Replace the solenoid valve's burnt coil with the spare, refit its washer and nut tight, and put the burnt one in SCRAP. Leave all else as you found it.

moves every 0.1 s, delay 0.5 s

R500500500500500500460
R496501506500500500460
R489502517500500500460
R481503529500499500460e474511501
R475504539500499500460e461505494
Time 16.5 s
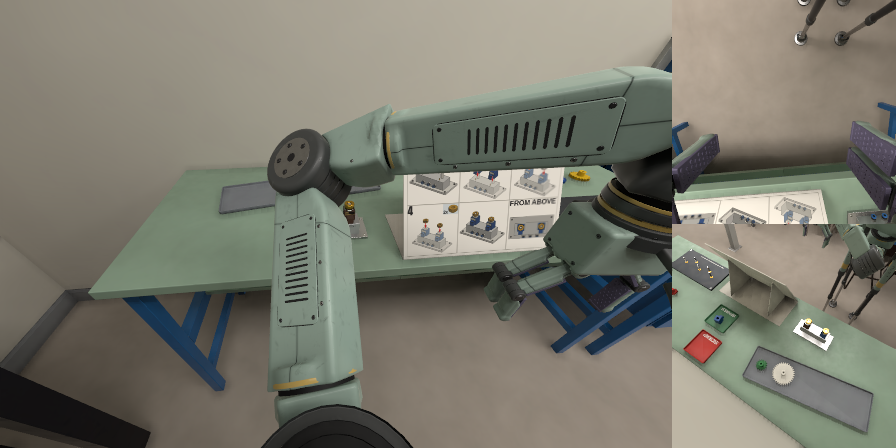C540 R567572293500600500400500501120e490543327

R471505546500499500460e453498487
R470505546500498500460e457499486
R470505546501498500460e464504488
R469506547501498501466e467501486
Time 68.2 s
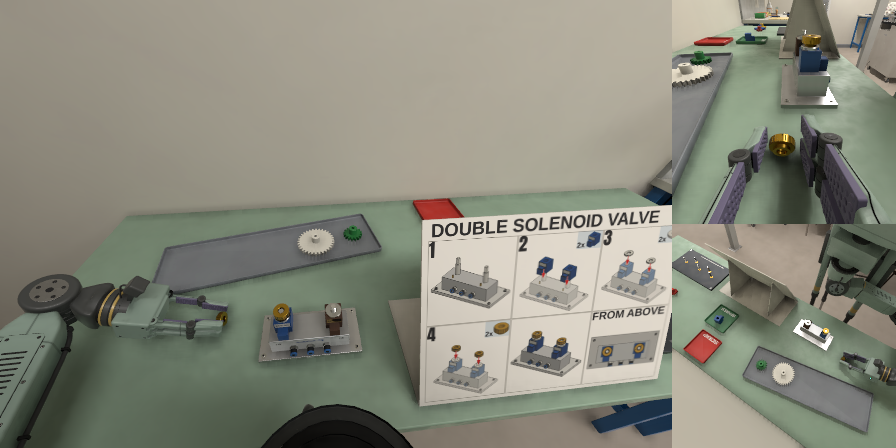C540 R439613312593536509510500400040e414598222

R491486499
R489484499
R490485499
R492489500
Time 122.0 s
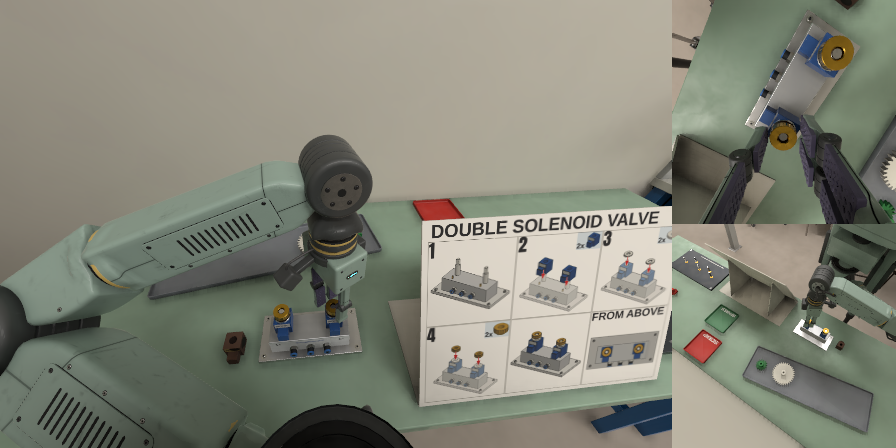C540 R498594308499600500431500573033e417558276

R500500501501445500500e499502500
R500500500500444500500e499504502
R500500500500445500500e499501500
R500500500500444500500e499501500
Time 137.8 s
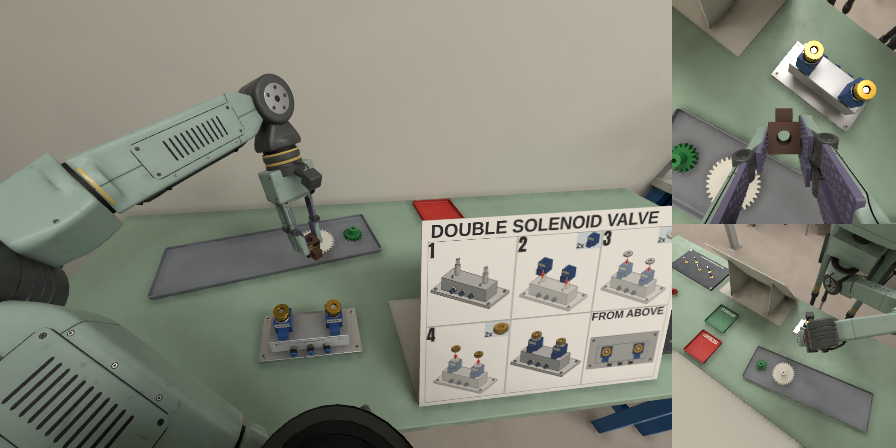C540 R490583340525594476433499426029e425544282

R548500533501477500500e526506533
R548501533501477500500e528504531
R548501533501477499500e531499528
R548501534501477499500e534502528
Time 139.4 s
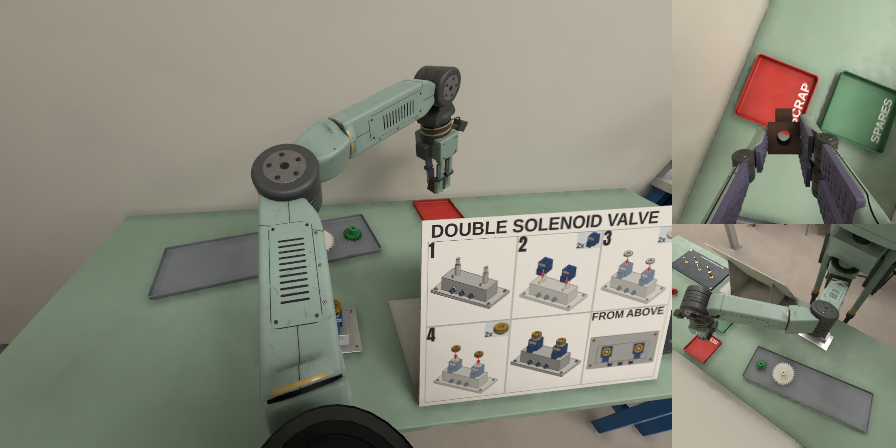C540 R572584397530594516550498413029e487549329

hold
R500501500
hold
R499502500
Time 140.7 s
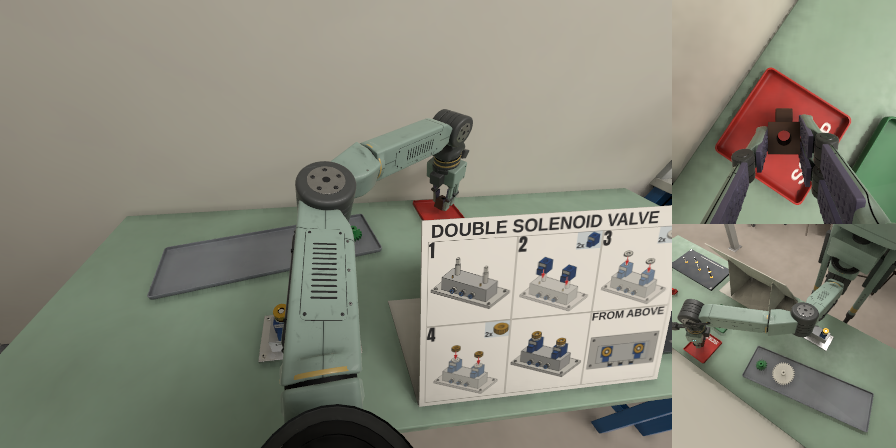C540 R580607403527594521562500422029e494557333

R500501500500500500515
R500501500500500500512
hold
hold
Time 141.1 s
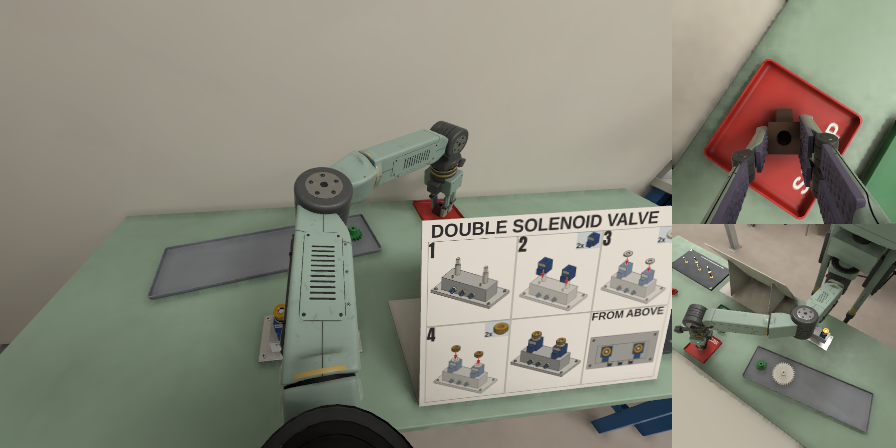C540 R580611403527594521562500421029e493560334

hold
hold
R499498499500500500509
R498494498
R497488498
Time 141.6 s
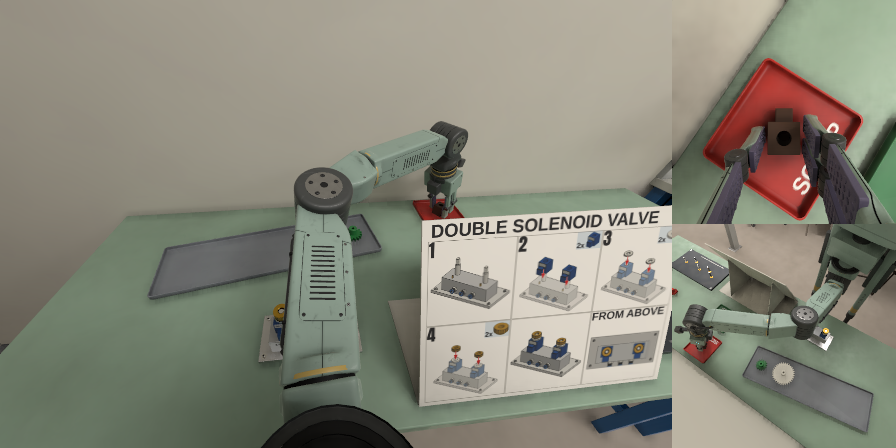C540 R580612403527594521562500421042e493560334

R495482497
R492475494500500500530
R490465492
R489460491
R488459491
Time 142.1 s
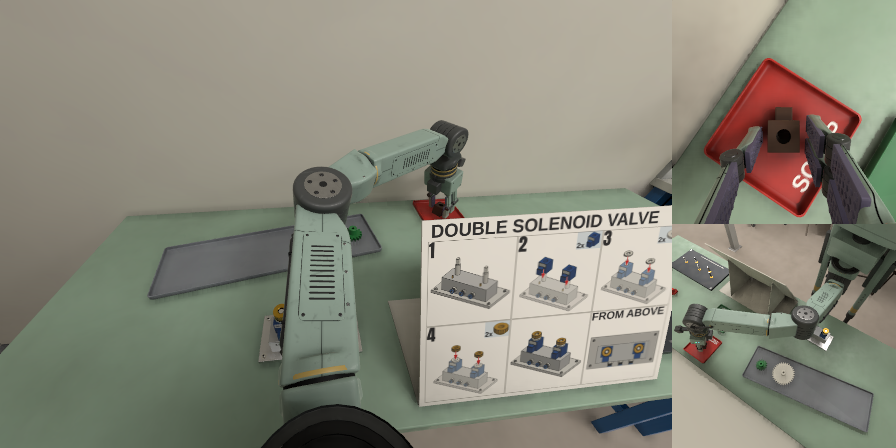C540 R580611403527594521562500421048e493560333

R490465491499500500500
R493475494
R496486497e499498499
Re500503501
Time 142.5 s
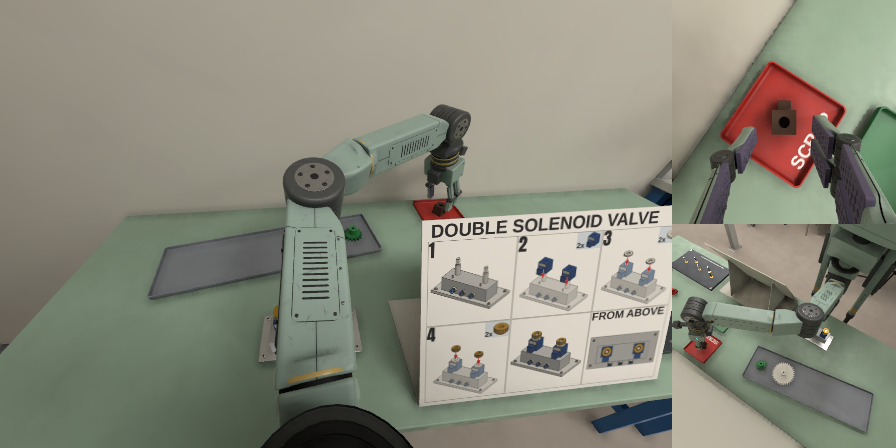C540 R577600400527594522562500422061e490554332

hold
hold
hold
R500500500
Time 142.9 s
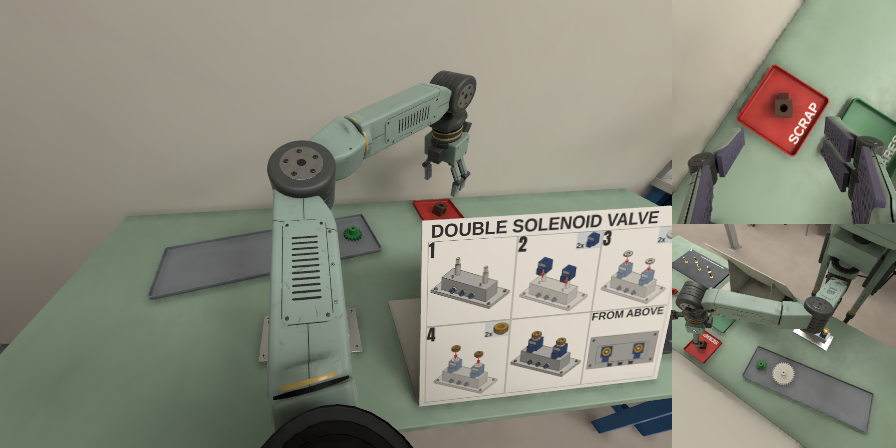C540 R572584397527594521562500422081e487547329

hold
hold
hold
hold
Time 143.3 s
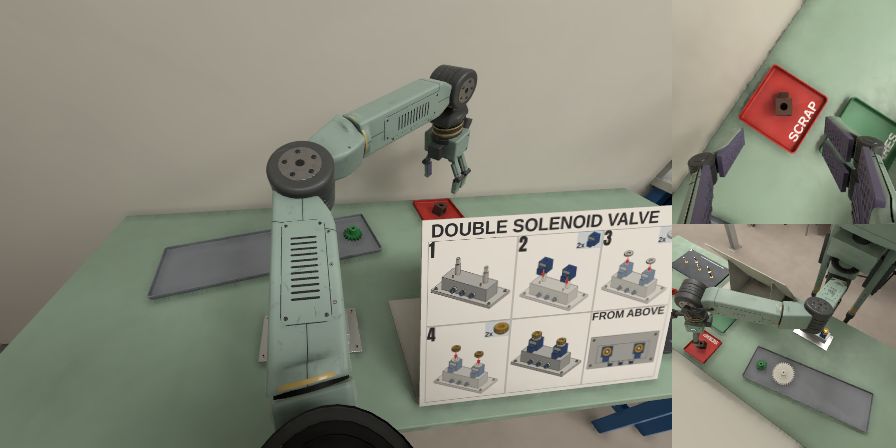C540 R572583397527594521562499422081e487548329

hold
hold
hold
hold
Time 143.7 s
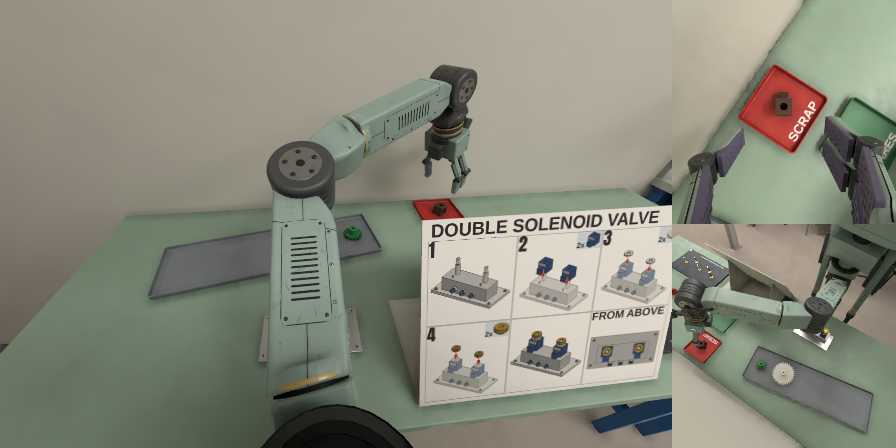C540 R572583397527594521562499422081e487548329

hold
hold
hold
hold
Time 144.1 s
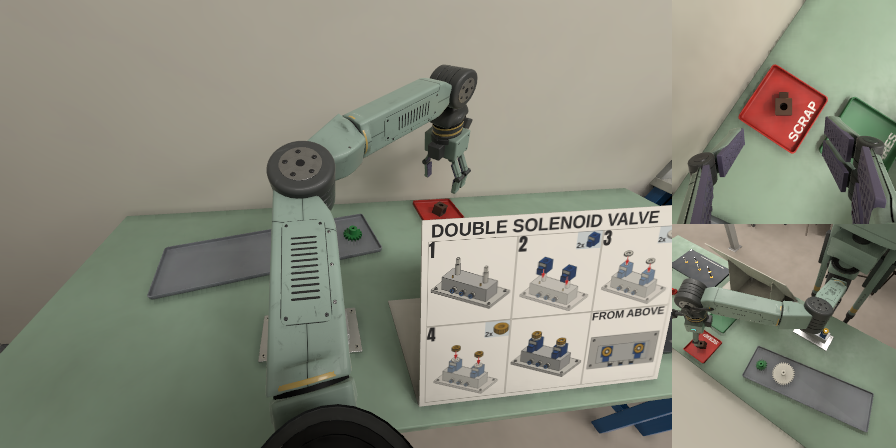C540 R572583397527594521562499422081e487548329

done
